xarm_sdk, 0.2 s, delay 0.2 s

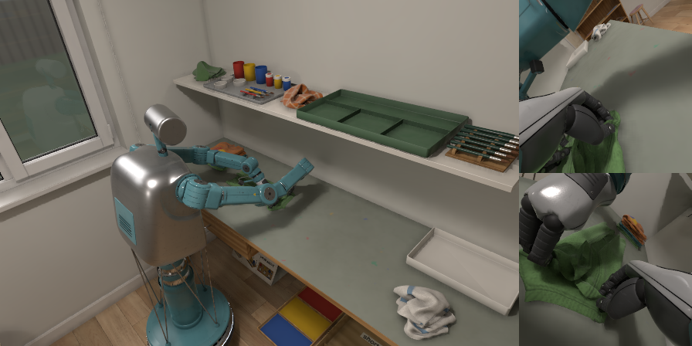R 625 -181 817, 0 1 -100, 3 100 1, 0, tips 15 42 122, 22 57 125, 4 57 124. L 494 -177 816, 0 0 -100, -26 97 -1, 0, tips 17 -43 122, 22 -57 125, 5 -56 124. Base. Camera -426 -1248 1875, 54 66 -52, 74 -67 -9
right.set_servo_cartesian([625.5, -181.2, 816.8, 179.5, 0.1, 178.4])
right.set_gripper_position(2)
right.move_thumb(15.5, 41.7, 122.1)
right.move_index(21.7, 56.6, 124.9)
right.move_middle(3.5, 57.3, 124.4)
left.set_servo_cartesian([493.7, -177.3, 816.5, -179.7, 0.2, -164.9])
left.set_gripper_position(0)
left.move_thumb(17.0, -43.4, 121.9)
left.move_index(22.1, -57.3, 124.7)
left.move_middle(5.1, -55.9, 123.9)
base.move(0.0, 0.0, 0.0)

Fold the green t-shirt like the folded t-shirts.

right.set_servo_cartesian([628.0, -197.5, 819.1, 180.2, -0.2, 178.1])
right.set_gripper_position(0)
right.move_thumb(20.5, 75.8, 103.0)
right.move_index(19.2, 30.8, 111.7)
right.move_middle(4.6, 44.0, 117.9)
left.set_servo_cartesian([492.9, -191.0, 818.1, -180.0, 0.0, -165.0])
left.move_thumb(20.7, -76.0, 102.8)
left.move_index(19.3, -33.2, 112.3)
left.move_middle(5.1, -44.5, 118.3)
base.move(0.1, 0.0, 0.0)
